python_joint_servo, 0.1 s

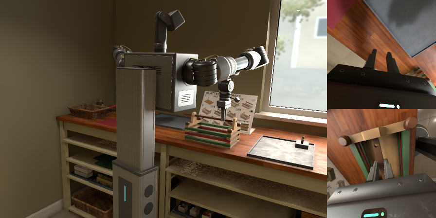R joints 104 16 -116 103 -65 8 76, 506 -129 156, 0 0 -100, -98 -17 0, 15. L joints 122 63 -128 114 -76 9 2, 438 455 212, 0 0 -100, 70 -71 0, 29. Torso joints 873. Base. Camera -904 -900 515, 73 66 -19, 68 -74 3
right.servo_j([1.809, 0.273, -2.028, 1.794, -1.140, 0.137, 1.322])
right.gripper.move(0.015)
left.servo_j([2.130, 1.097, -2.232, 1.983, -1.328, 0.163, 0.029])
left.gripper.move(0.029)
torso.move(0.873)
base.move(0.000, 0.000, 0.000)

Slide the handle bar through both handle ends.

right.servo_j([1.811, 0.288, -2.029, 1.797, -1.138, 0.138, 1.310])
right.gripper.move(0.000)
